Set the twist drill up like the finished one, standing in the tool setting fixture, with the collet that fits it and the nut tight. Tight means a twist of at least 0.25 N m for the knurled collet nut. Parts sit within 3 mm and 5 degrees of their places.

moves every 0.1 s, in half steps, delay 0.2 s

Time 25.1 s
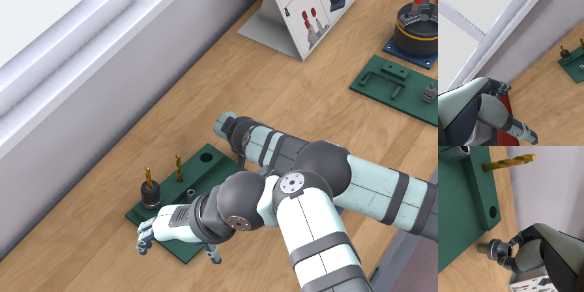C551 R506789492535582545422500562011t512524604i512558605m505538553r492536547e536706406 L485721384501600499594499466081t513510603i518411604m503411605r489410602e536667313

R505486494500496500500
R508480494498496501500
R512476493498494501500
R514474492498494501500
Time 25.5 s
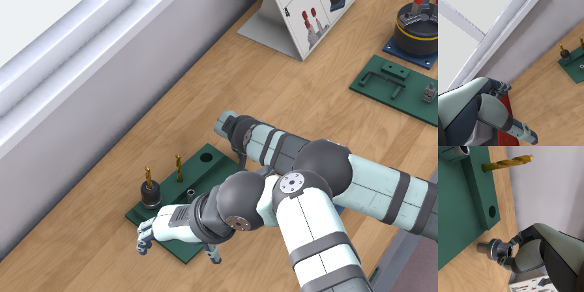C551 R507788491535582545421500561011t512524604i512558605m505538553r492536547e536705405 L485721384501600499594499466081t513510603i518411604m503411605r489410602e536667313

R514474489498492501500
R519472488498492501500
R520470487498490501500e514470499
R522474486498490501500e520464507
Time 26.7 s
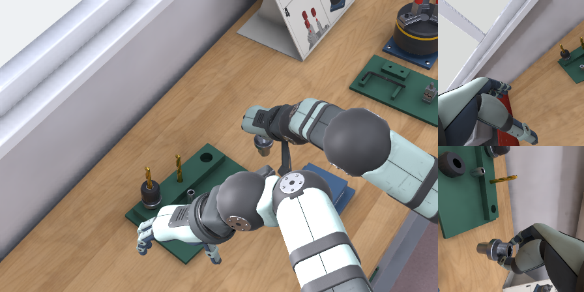C551 R520777484522585547409500542011t512524604i512558605m505538553r492536547e546687404 L485721384501600499594499466081t513510603i518411604m503411605r489410602e536667313

R535492466496486501500
R534492469496486501500
R534494472497486502500
R535496474497486502500
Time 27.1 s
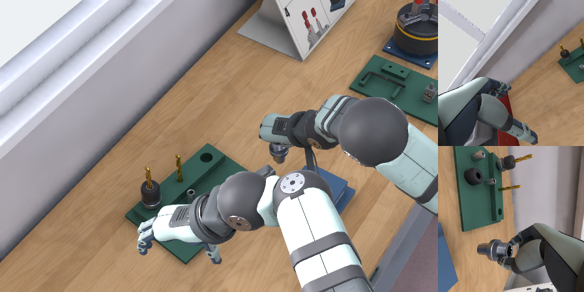C551 R527776478516586548405500532011t512524604i512558605m505538553r492536547e550681404 L485721384501600499594499466081t513510603i518411604m503411605r489410602e536667313

R535498476497488500500
R533500478497488500500
R532500479498488501500
R530498480497488502500
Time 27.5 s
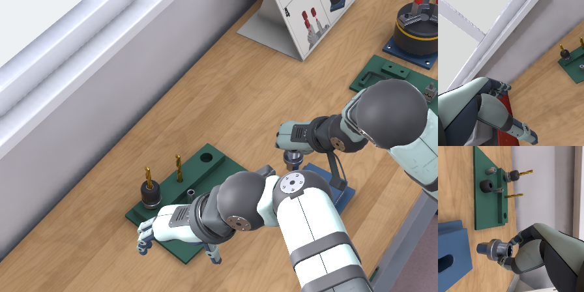C551 R534776473511587547403500522011t512524604i512558605m505538553r492536547e555677407 L485721384501600499594499466081t513510603i518411604m503411605r489410602e536667313

R529498478497490502500
R528500481497492500500e516496521
R527502482497492500500e509500518
R524502485498492501500
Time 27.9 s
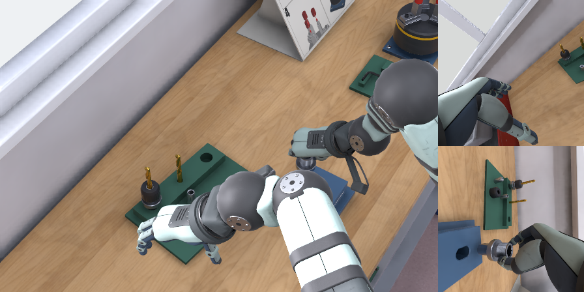C551 R540776469506588546401499514011t512524604i512558605m505538553r492536547e562673413 L485721384501600499594499466081t513510603i518411604m503411605r489410602e536667313

R520500487498494501500
R517500490500494500500
R511498492
R505498494500498500500
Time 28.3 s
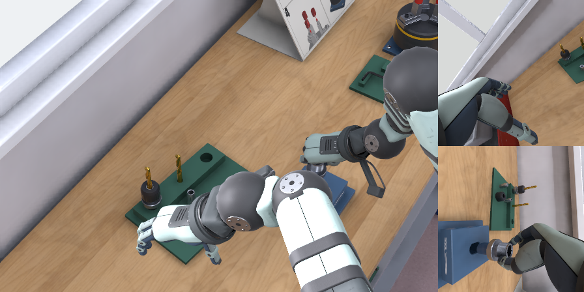C551 R545777466503589545400499509011t512524604i512558605m505538553r492536547e565673418 L485721384501600499594499466081t513510603i518411604m503411605r489410602e536667313

hold
hold
hold
hold
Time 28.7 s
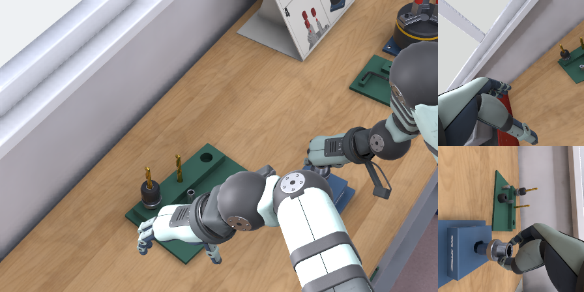C551 R546777466502589545400499506011t512524604i512558605m505538553r492536547e567672420 L485721384500600499594499466081t513510603i518411604m503411605r489410602e536667313

R502498496500498500500t501514496
R501498494500496500500
R501498494500496500500
R501500494501496502500
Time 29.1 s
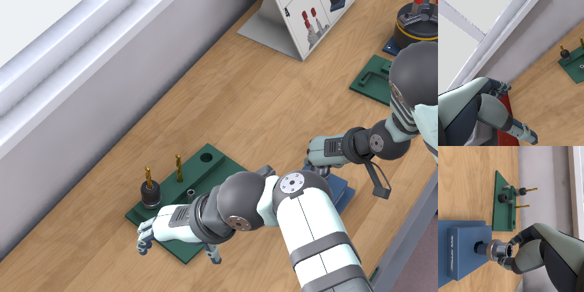C551 R546778466502589545400500506011t512524604i512558605m505538553r492536547e567672420 L485721384501600499594499466081t513510603i518411604m503411605r489410602e536667313

R499500496
R500500497
R500500497
R502500496
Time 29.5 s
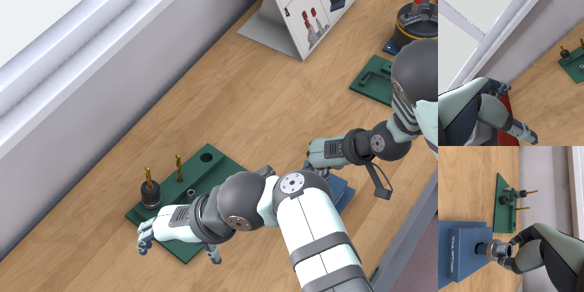C551 R546778465501589545400499503011t512525604i512558605m505538553r492536547e568673422 L485721384500600499594499466081t513510603i518411604m503411605r489410602e536667313

R502500496
R503502498
R503502498
R502502496
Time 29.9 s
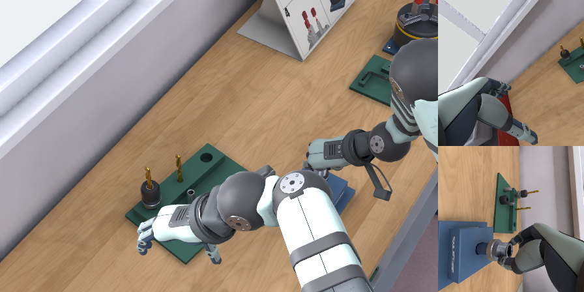C551 R546779465501589545400499503011t512525604i512558605m505538553r492536547e567673422 L485721384501600499594499466081t513510603i518411604m503411605r489410602e536667313

R502502496
R502502496
R502502496
Rt502514495i502487497
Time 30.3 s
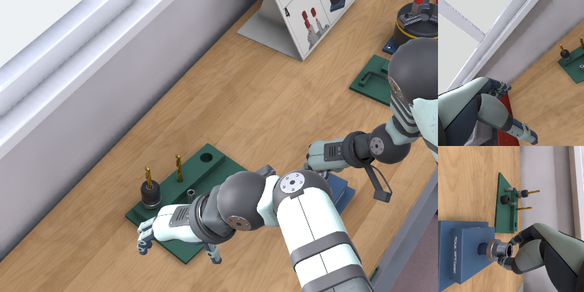C551 R546780465501589545400499503011t512525604i512558605m505538553r492536547e567674423 L485721384501600499594499466081t513510603i518411604m503411605r489410602e536667313

hold
R502498499
hold
hold
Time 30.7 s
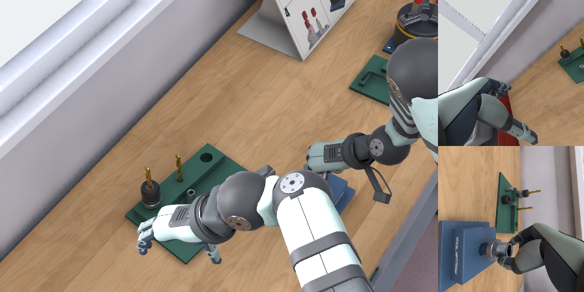C551 R546781465501589545400499503010t513525604i512558605m505538553r492536547e567674424 L485721384501600499594499466081t513510603i518411604m503411605r489410602e536667313

R502496496
R502498496
R503502498
R503504498
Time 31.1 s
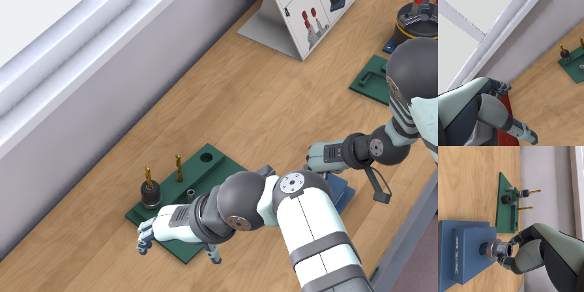C551 R546781465501589545400499503010t513525604i512559605m505538553r492536547e567675424 L485721384501600499594499466081t513510603i518411604m503411605r489410602e536667313

R503504500
R503502500
R504502499
R503504498
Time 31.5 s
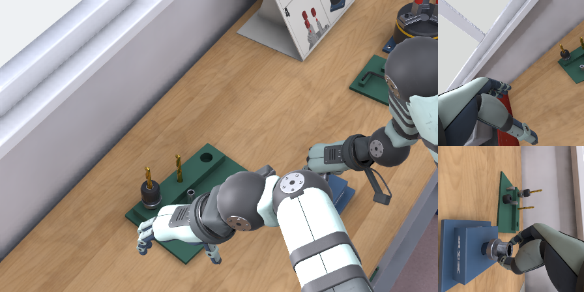C551 R546783466501589545400499503010t513525604i512559605m505538553r492536547e567676426 L485721384501600499594499466081t513510603i518411604m503411605r489410602e536667313

R503504498
R502504499
R502504499t499513496i502485496
R502506496
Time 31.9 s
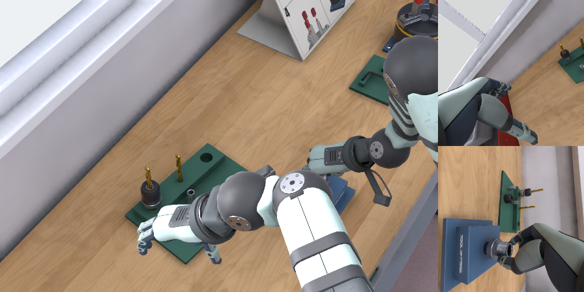C551 R546784466501589545400499503010t513525604i512559605m505538553r492536547e567677428 L485721384501600499594499466081t513510603i518411604m503411605r489410602e536667313

R502506496
R500506497
R500504497
R502502496
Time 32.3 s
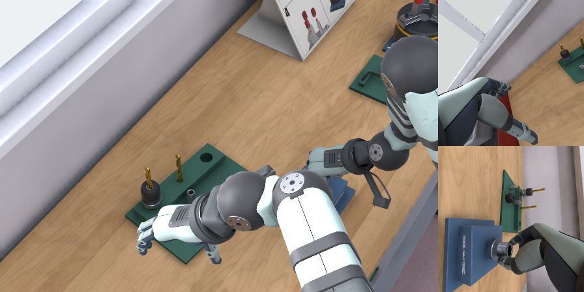C551 R546786466500589545400499503010t512525604i512558605m505538553r492536547e566678429 L485721384501600499594499466081t513510603i518411604m503411605r489410602e536667313

R502500496
R502500496
R503500498
R503500498
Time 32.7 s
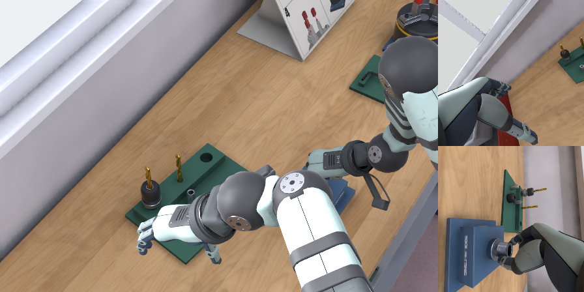C551 R546787466501589545400499503010t512525604i512558605m505538553r492536547e566679430 L485721384501600499594499466081t513510603i518411604m503411605r489410602e536667313

R502502499
hold
R500496497
hold
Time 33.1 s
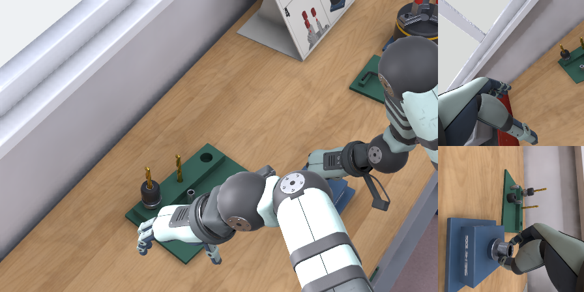C551 R546787466500589546400499503010t512525604i512558605m505538553r492536547e565680431 L485721384500600499594499466081t513510603i518411604m503411605r489410602e536667313

R503498498
R503498498
hold
hold
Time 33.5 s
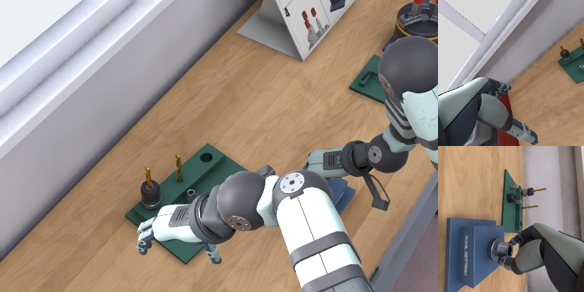C551 R546787466500589545400499503010t512525604i512558605m505538553r492536547e566680430 L485721384501600499594499466081t513510603i518411604m503411605r489410602e536667313

Rt501512497i502487497
Rt500505499i501494499
Rt500499500i500501500
hold
R502500499
Rt500499500i500501500
Rt500498500
Rt500493500i500506500m500500501r500499501
Rt500491500i500506500m500499505r500499504
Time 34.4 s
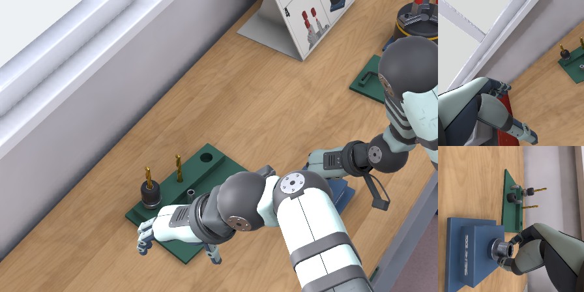C551 R546787466501589546400499503013t512523604i512560605m505538553r492536547e565680431 L485721384500600499594499466081t513510603i518411604m503411605r489410602e536667313

Rt501492500i501504500m500500505r500499504
Rm500500505r500499505
Rm500500505r500499505
hold
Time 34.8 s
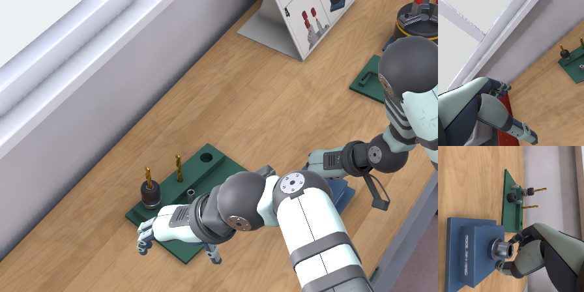C551 R546788466501589545400499503024t512515604i512566605m505537557r492535550e565680431 L485721384500600499594499466081t513510603i518411604m503411605r489410602e536667313

hold
Rm500500501r500500501
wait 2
R502488496t500502500i500498500
R501480494i500497500
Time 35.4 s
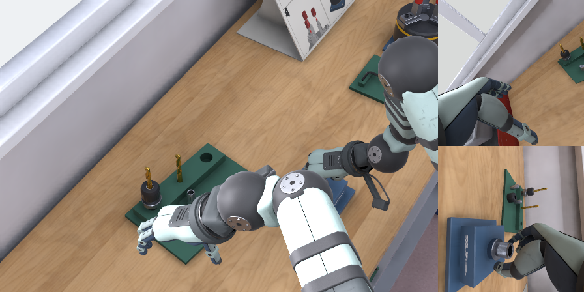C551 R546788466501589545400499503026t512513604i513566605m505537562r492534555e565680431 L485721384501600499594499466081t513510603i518411604m503411605r489410602e536667313

R500472493t500507499i500493499m500500499r500500499
R497470492t500502500i500498500m500500501r500500501
R492476493t500504500i500496500m500499500r499500500
R487484492t500498501i500501501m500500501r500500501
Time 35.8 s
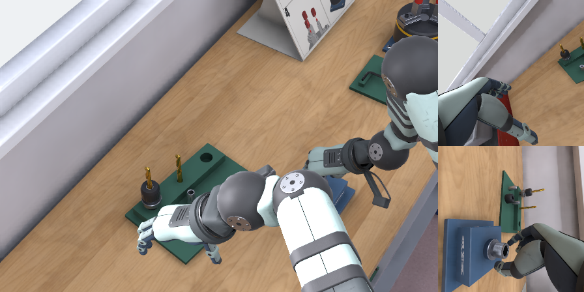C551 R546784465501589545400499503021t512516604i513563605m505537562r492534555e566677428 L485721384501600499594499466081t513510603i518411604m503411605r489410602e536667313

R474486492i500501500
R462488493
R451490494
R444492495
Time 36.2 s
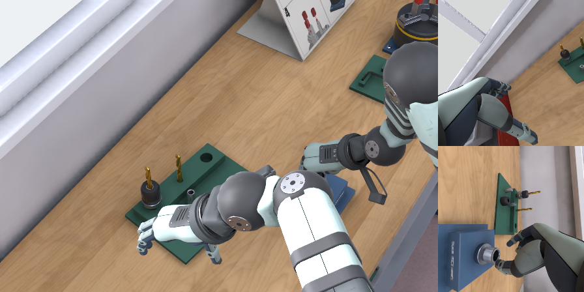C551 R543780464500589545400499503020t512517604i513562606m505536562r492534556e565674421 L485721384500600499594499466081t513510603i518411604m503411605r489410602e536667313

R438494494
R438496494
R440498493
R440500490497500500500
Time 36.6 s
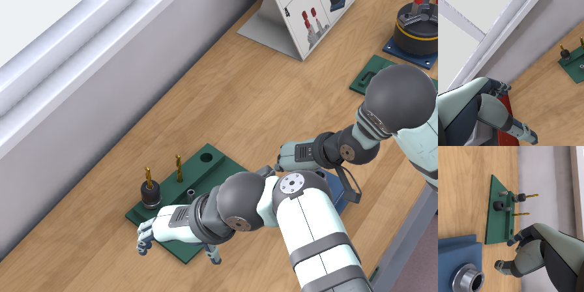C551 R531779464501589545400499503021t512516605i513562605m505537563r492534556e557676411 L485721384501600499594499466081t513510603i518411604m503411605r489410602e536667313

R439502488
R438504491497500500500
R440506493
R441510492497500500500
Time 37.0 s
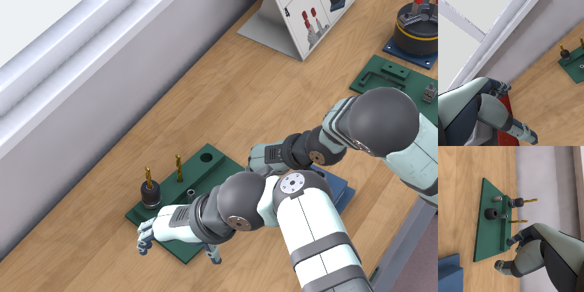C551 R517779462501590544400500503021t512516605i513562605m505537563r492534556e552680405 L485721384500600499594499466081t513510603i518411604m503411605r489410602e536667313

R444512492e486518508
R445512494498500501500
R448512497498502501500
R450514497
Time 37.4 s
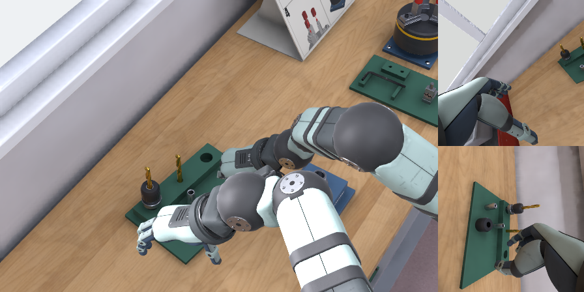C551 R504782461502591542400500503021t512516605i513562605m505537563r492534556e548684404 L485721384501600499594499466081t513510603i518411604m503411605r489410602e536667313

R454514499498500501500
R459514498
R464516499
R468516501
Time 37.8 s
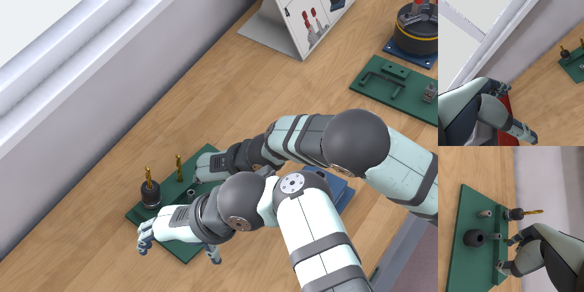C551 R493785461502591541400500504021t512516605i513562605m505537563r492534556e544689405 L485721384500600499594499466081t513510603i518411604m503411605r489410602e536666313

R472516503500500500500
R477516502
R483514500
R486508501
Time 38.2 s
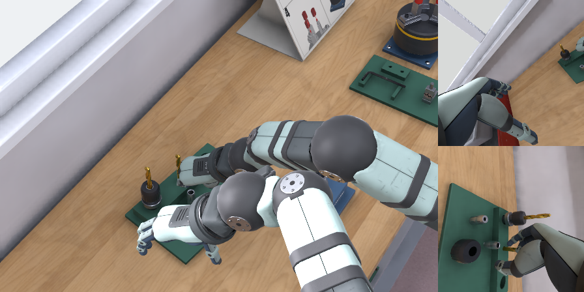C551 R486789462502591540400500504021t512516605i513562605m505537563r492534556e541694407 L485721384500600499594499466081t513510603i518411604m503411605r489410602e536666313

hold
R499500498
hold
hold
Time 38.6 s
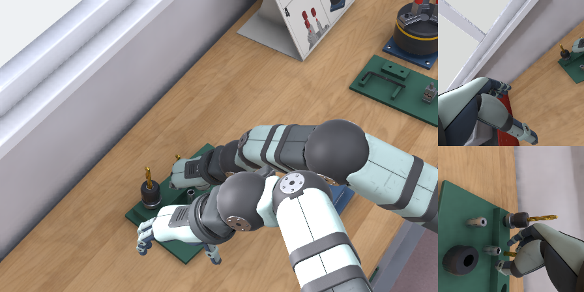C551 R482791462502591540400500504021t512516605i513562605m505537563r492534556e540697408 L485721384501600499594499466081t513510603i518411604m503411605r489410602e536666313

R500500497
R500506497
R503510498
R503512498
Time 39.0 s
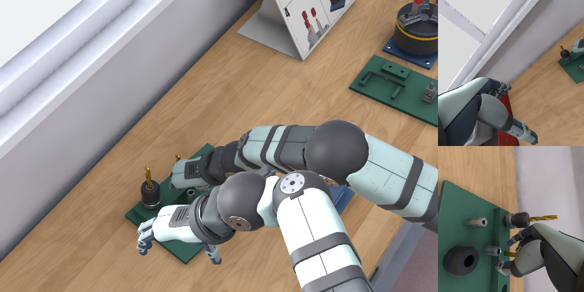C551 R482792462501591541400500504021t512516605i513562605m505537563r492534556e540697408 L485721384500600499594499466081t513510603i518411604m503411605r489410602e536666313

R502514499
R502514499
R502512499
R502508499
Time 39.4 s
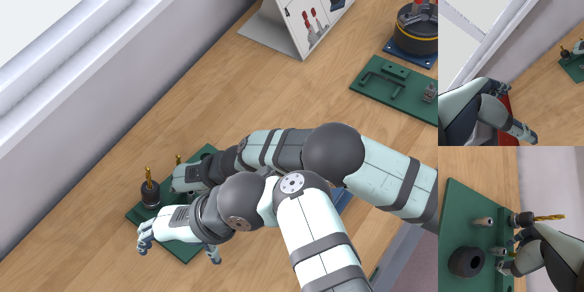C551 R482795462501591540400500504021t512516605i513562605m505537563r492534556e539699408 L485721384501600499594499466081t513510603i518411604m503411605r489410602e536666313

R502504499
R502500499
hold
Ri499501500
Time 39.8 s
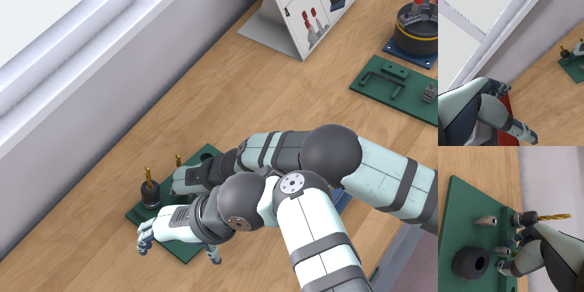C551 R482797462501591540400500504021t512516605i513562605m505537563r492534556e538701409 L485721384500600499594499466081t513510603i518411604m503411605r489410602e536666313

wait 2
Rt500504500i500498500
Rt500506500i500496500
Rt500506500
Rt500505500i500496500
Rt500505500i500496500
Rt500504500i500496500
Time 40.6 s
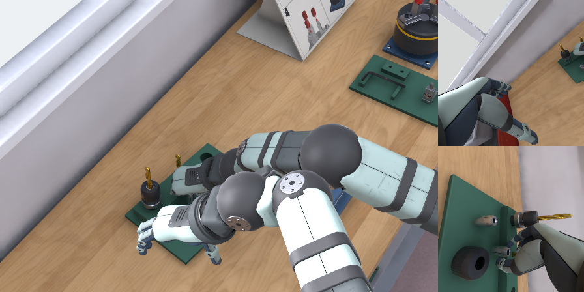C551 R482797462501591541400500504014t512521605i513559605m505537563r492534556e538701409 L485721384501600499594499466081t513510603i518411604m503411605r489410602e536666313

Rt500505500i500496500
Rt500505500i500496500
Rt500501500
Rt501504499i501496499m500500499r500500499
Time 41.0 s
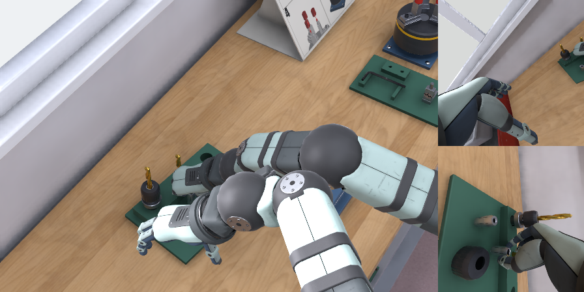C551 R482797462502591541400500504007t513526605i513555605m505537563r492534556e538701409 L485721384501600499594499466081t513510603i518411604m503411605r489410602e536666313

Rt501507497i501493498m500500497r500500497
Rt501508497i501494498
Rt501509498i501492498m500500497
Rm500500497r500500498
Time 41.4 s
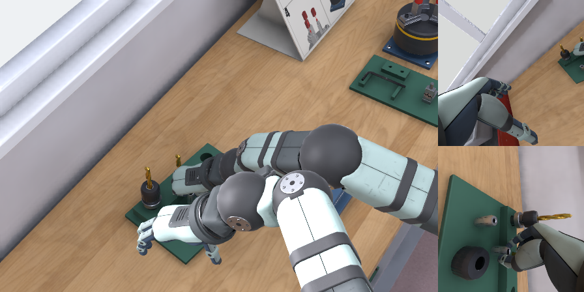C551 R482797462501591541400500504005t513527605i513553605m505537562r492534555e538701409 L485721384501600499594499466081t513510603i518411604m503411605r489410602e536666313

Rr500500498
Rm500500497r500500498
Rt500509497r500500498
Ri501491497m500500497r500500498
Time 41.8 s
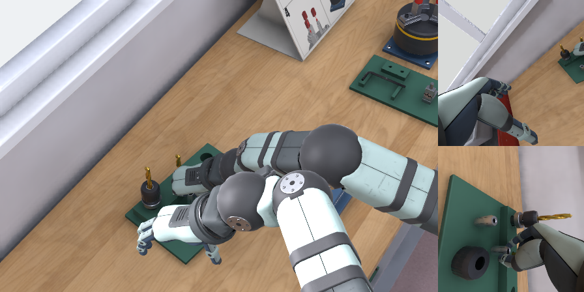C551 R482797462501591541400500504005t513528605i513553605m505537558r492534552e538701409 L485721384501600499594499466081t513510603i518411604m503411605r489410602e536666313

Rr500500498
Rt501509497m500500498r500501498
Rm500501498
hold
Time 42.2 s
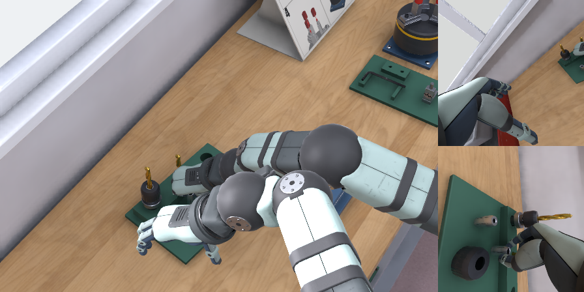C551 R482797462501591540400500504004t512528604i513553605m505537554r492534549e538701409 L485721384501600499594499466081t513510603i518411604m503411605r489410602e536666313

Rt501510497r500501499
R500494497i502490497
R500486497
R502478496
R505474496
R506470495
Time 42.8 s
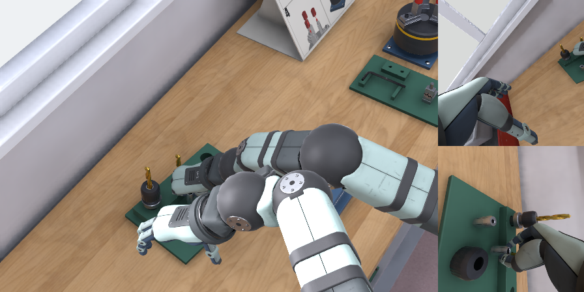C551 R482796462501591540400500504005t513528604i513553605m505538553r492536547e539700409 L485721384501600499594499466081t513510603i518411604m503411605r489410602e536666313

R509466496
R515464496
R522462499
R532460499
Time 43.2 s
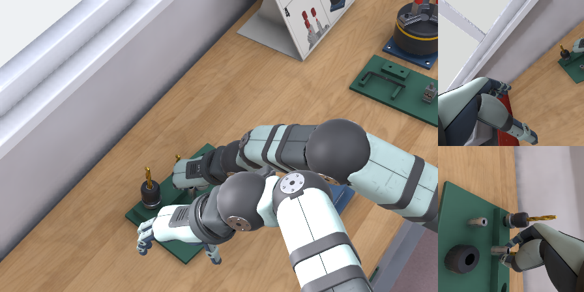C551 R483790462501591541400500504005t513528604i513553605m505538553r492536547e540696407 L485721384501600499594499466081t513510603i518411604m503411605r489410602e536666313

R540462500498500501500
R546466501
R548474501498500501500
R550480500498500501500
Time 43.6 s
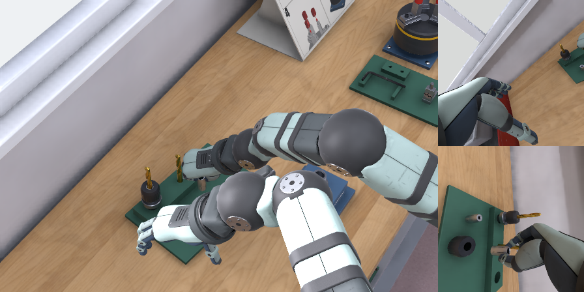C551 R489782462501592540400499504005t513528604i513553605m505538553r492536547e545689406 L485721384501600499594499466081t513510603i518411604m503411605r489410602e536666313

R551482502
R554484502
R557484500498500501500
R560486500
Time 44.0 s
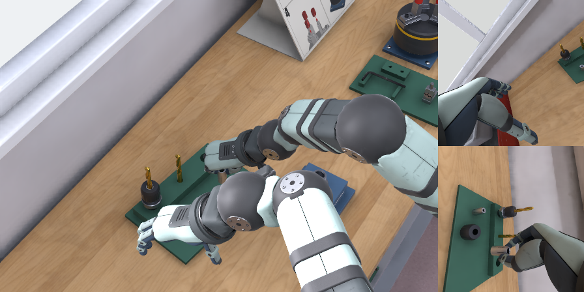C551 R500778463500592539400498504005t513528604i513553605m505538553r492536547e550682406 L485721384501600499594499466081t513510603i518411604m503411605r489410602e536666313

R562486503
R562488503
R561488502498500501500
R558490501
